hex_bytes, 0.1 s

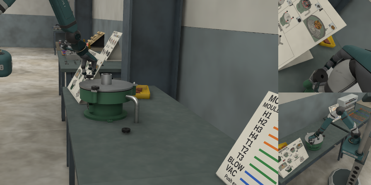R -247 303 1654, 0 100 0, 68 0 74, 18, tips 17 23 124, 15 67 126, 7 45 63. Base. Camera 482, 1 23 97, 100 -4 0

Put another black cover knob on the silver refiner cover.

800800800800800800D557F66F98417D990F84F800800800800800800
